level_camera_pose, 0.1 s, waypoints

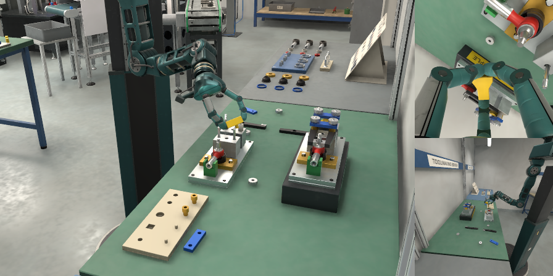R 41 527 1200, 39 83 -40, 42 23 88, 31, tips 0 -7 149, 6 4 152, -50 29 152. Base. Camera 699, -1 43 90, 100 2 0
R510632550539583460542523588031t500500500i500500500m500500500 B500500500

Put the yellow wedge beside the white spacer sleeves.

R511632559524595479470527592017t500506496i482496490m521483497
